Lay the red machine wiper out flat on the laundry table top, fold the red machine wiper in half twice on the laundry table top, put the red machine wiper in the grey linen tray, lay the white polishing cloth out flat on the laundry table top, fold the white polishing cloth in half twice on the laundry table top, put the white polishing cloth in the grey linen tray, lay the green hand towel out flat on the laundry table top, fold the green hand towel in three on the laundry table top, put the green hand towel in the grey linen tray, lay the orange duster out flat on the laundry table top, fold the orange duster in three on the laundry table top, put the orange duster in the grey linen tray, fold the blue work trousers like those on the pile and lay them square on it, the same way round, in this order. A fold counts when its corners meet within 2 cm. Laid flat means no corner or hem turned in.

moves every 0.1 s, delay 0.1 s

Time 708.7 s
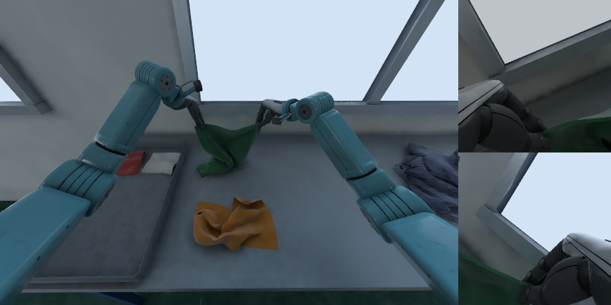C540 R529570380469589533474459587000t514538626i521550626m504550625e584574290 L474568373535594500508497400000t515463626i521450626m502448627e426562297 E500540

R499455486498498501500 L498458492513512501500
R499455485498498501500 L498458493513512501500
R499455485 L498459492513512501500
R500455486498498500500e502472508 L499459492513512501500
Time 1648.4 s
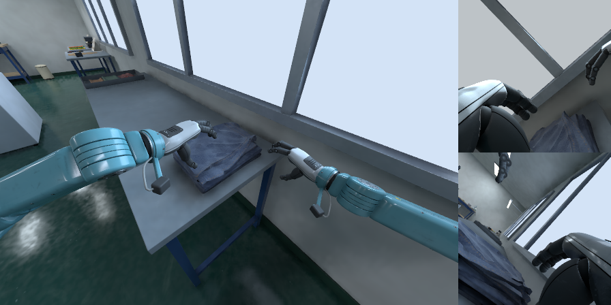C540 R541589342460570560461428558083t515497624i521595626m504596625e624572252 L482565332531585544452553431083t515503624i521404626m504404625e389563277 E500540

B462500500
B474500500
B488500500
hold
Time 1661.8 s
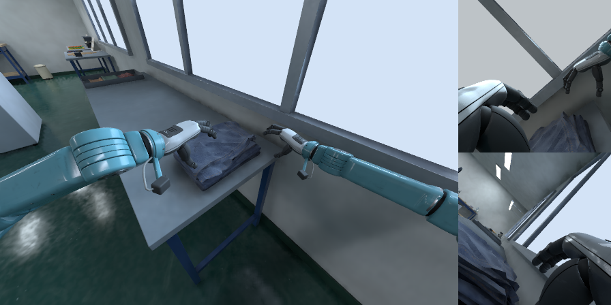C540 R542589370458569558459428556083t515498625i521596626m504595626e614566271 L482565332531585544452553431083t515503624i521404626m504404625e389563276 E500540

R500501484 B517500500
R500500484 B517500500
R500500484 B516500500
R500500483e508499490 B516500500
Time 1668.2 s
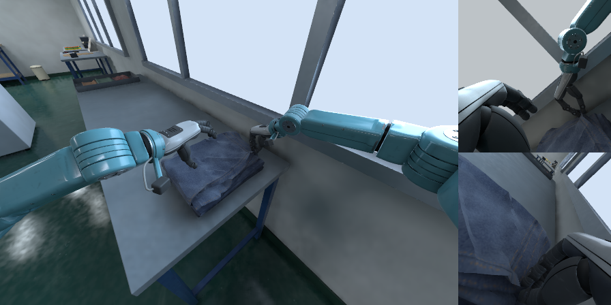C540 R527597373494599509447489584002t515537625i521554627m504554626e591541295 L482566332531585544452553431083t515503624i521404626m504404625e389563277 E500540

Rt500508499m500494499
Rt500509497m500497498
Rt502520492i498486494m500493496
Rt503530487i497479491m501490495
R501498501t504534485i496477489m501489494
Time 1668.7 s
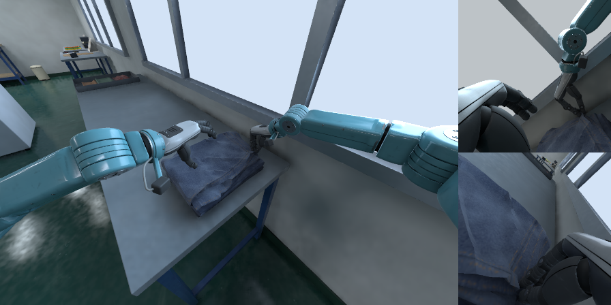C540 R527597373494599509447489584000t515538625i522552626m504551626e591541295 L482566332531585544452553431083t515503624i521404626m504404625e389563277 E500540

R502497502t504533485
R502496502
R502496502
R503497503
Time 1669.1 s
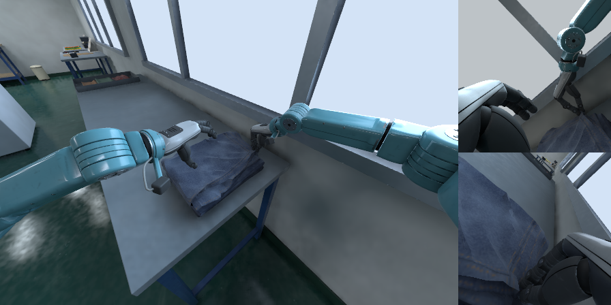C540 R527596374494599509447489584000t514539625i522551626m505550625e591541295 L482566332531585544452553431083t515503624i521404626m504404625e389563277 E500540

R504499504
R504500504
R504500504e499497501
R504501504
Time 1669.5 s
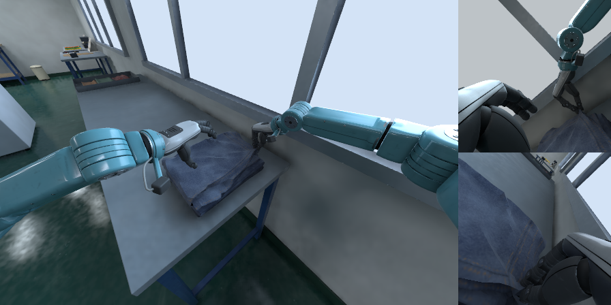C540 R529596375494599509447489584000t514539625i522551626m505550625e590541295 L482566332530585544452553431083t515503624i521404626m504404625e389563277 E500540

R505501505
R505502505
R504502503
hold
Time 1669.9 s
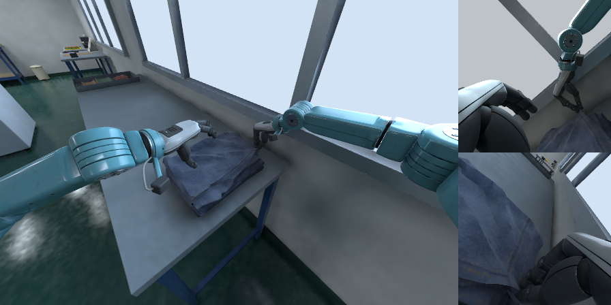C540 R531596377494599509447489584000t514539625i522551626m505550625e590541296 L482565332531585544452553431083t515503624i521404626m504404625e389563277 E500540

R501500501
hold
hold
R501502500
R502503501
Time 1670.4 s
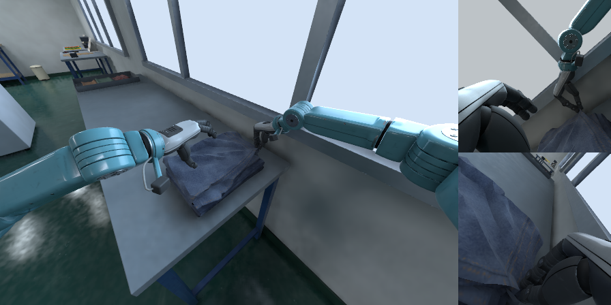C540 R531596377494599509447489584000t514539625i522551626m505550625e590541296 L482565332531585544452553431083t515503624i521404626m504404625e389563277 E500540

R502504501
R501504501
Rt503524489i497486493m500495496
R501501500t502508496i499501499m500504499
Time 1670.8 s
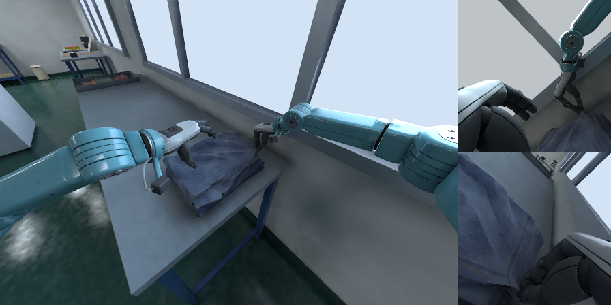C540 R531597377494599509447489584000t514539625i521552626m504550625e590542296 L482565332531585544452553431083t515503624i521404626m504404625e389563277 E500540

Rt501495499i500507499m500510500
Rt502493500i501508500m500510501
Rt501492500i500508499m500508500
Rt500496500i500504500m500503500
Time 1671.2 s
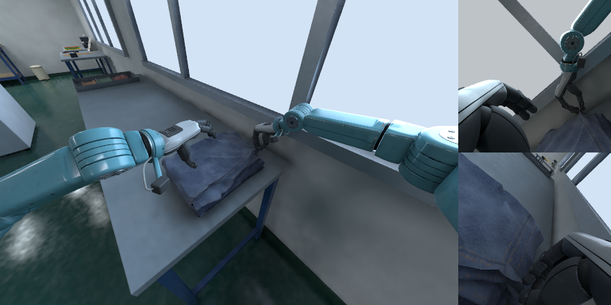C540 R531598377494599509447489584010t515535624i521559626m504560625e590542296 L482565332531585544452553431083t515503624i521404626m504404625e389563277 E500540

Rt500499500i500501500m499500500
Rt500497500i500503500m500503500
R500496500t500496500i500503500
R500492499t500497500
R501488497503500501500t500497500i500503500m500503500
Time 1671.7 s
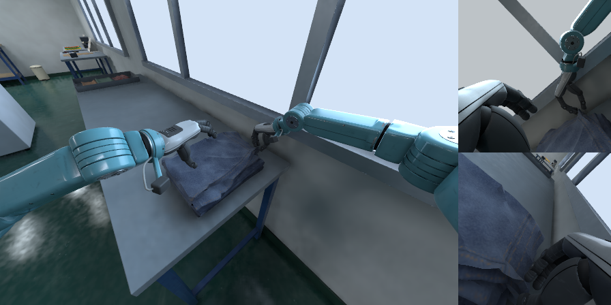C540 R531597377494599509447489584020t515530624i521564625m504564625e590541295 L482565332531585544452553431083t515503624i521404626m504404625e389563277 E500540

R502486495505500503500t500497500i500503500m500503500
R503485493506500504500t500497500m500503500
R502486493505500504500
R501491496503500503500
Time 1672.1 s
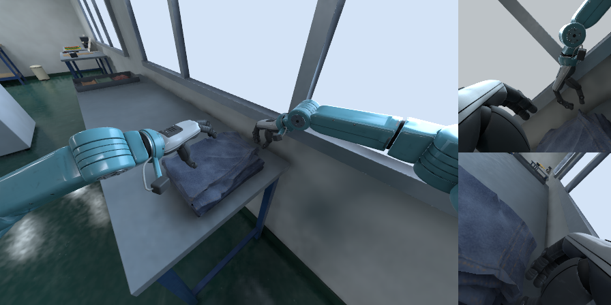C540 R532591375490598516448482583026t515527624i521567625m504567625e596539292 L482565332531585544452553431083t515503624i521404626m504404625e388563277 E500540

hold
R500500500
hold
hold
R506497490507501503500t500494500i500506500m500506500
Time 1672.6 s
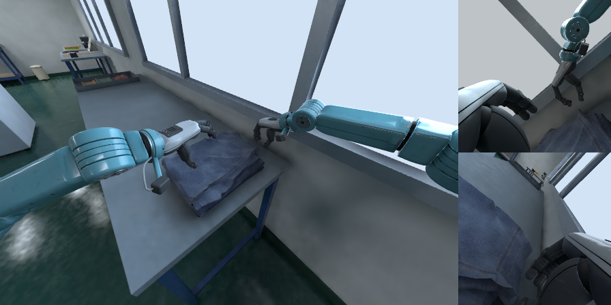C540 R532589375488598517448479583027t515526624i521567625m504568625e597539292 L482565332530585544452553431083t515503624i521404626m504404625e389563277 E500540

R510494480513501508500t500497500i500503500m500503500
R511493473516500511500t500492500i500508500m500507500
R510494473516499510500t500497500i500502500m500502500
R508498474514498509500t500493500i500507500m500507500
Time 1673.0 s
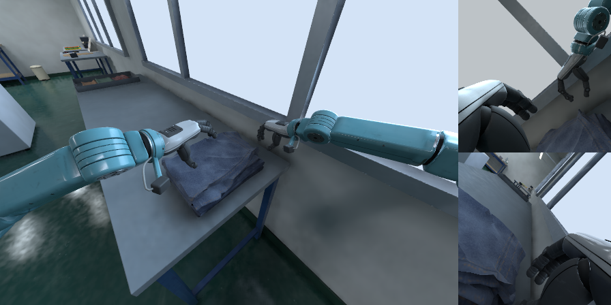C540 R535586367478591535452459577039t515520624i521574625m504574625e612546281 L482565332531585544452553431083t515503624i521404626m504404625e388563277 E500540

R507502475512498508500t500498500i500502500m500502500
R508505475511499507500t500493500i500507500m500507500
R508505476510499507500t500498500i500502500m500502500
R507505476510498507500t500493500i500507500m500506500
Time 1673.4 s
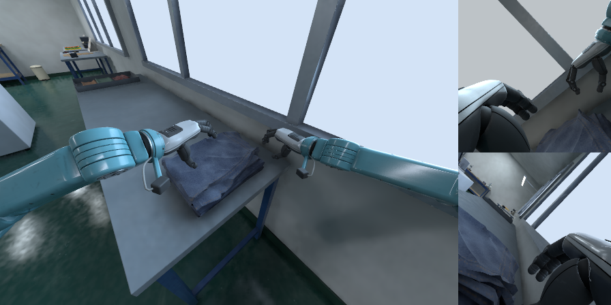C540 R538587357468581550456441568050t515515624i521579625m504580625e620558268 L482565332531585544452553431083t515503624i521404626m504404625e389563277 E500540

R506505478510498506500t500489500i500510500m500510500
R504503486507499504500t500484500i500515500m500515500
R502501495
hold
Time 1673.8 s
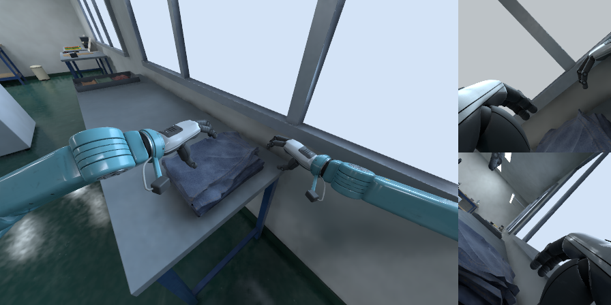C540 R540587350461572558460430559076t515502624i521593626m504592625e623566260 L482565332531585544452553431083t515503624i521404626m504404625e388563277 E500540

hold
hold
B497500500
B487500500
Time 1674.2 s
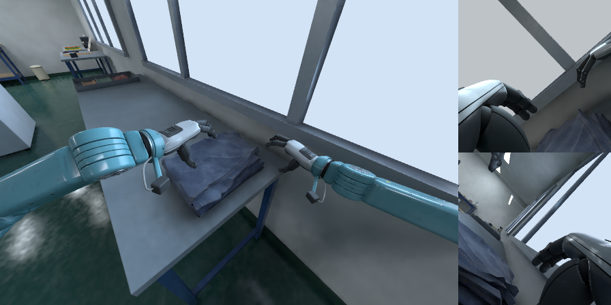C540 R540588350461572558460430560083t515497624i521595625m504596625e623566259 L482565332530585544452553431083t515503624i521404626m504404625e389563276 E500540

B473500500
B460500500
B450500499
R500500499 B443500499
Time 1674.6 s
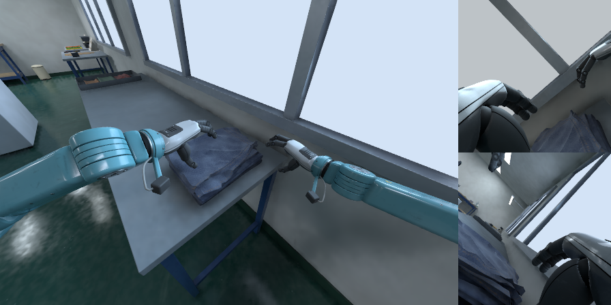C540 R540588350461572558460430560083t515497624i521596625m504596625e623566259 L482565332531585544452553431083t515503624i521404626m504404625e389563277 E500540

B440500499
B441500500
B446500500
B454500500
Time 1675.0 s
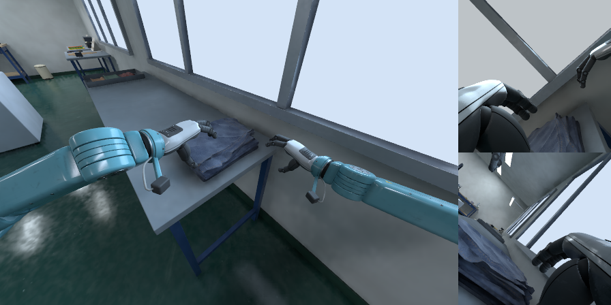C540 R540588350461572558460430559083t515497624i521596625m504596625e623566260 L482565332531584544452554431083t515503624i521404626m504404625e389563277 E500540

B465500499
B478500499
hold
hold
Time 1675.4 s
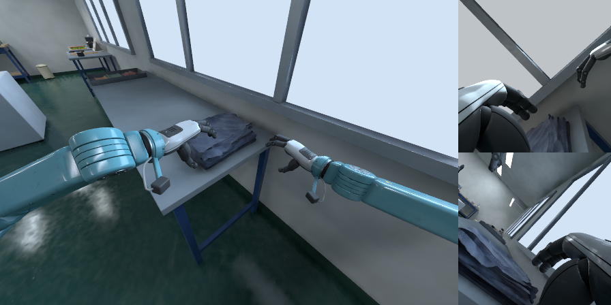C540 R540587350461572558460430559083t515497624i521596625m504596625e623566260 L482565332530584544452554431083t515503624i521404626m504404625e389563277 E500540

hold
hold
hold
hold
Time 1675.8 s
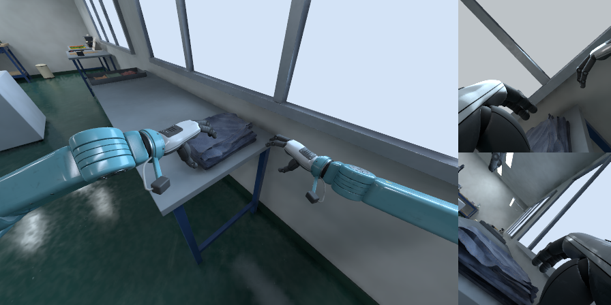C540 R540588350461572558460430559083t515497624i521596625m504596625e623566260 L482565332530585544452553431083t515503624i521404626m504404625e389563277 E500540

hold
hold
hold
hold
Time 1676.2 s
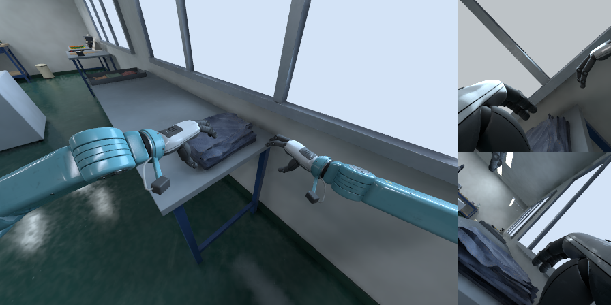C540 R540588350461572558460430559083t515497624i521596625m504596625e623566260 L482565332531585544452553431083t515503624i521404626m504404625e389563277 E500540

hold
hold
hold
hold
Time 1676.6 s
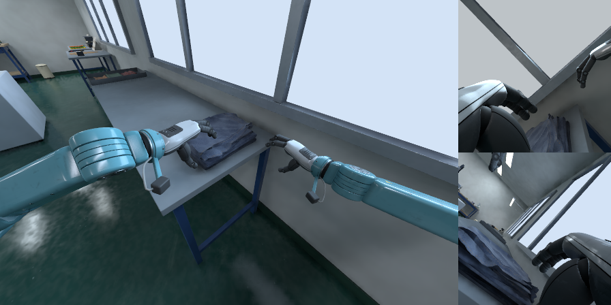C540 R540588350461572558460430560083t515497624i521596625m504596625e623566260 L482565332531585544452553431083t515503624i521404626m504404625e389563277 E500540

done
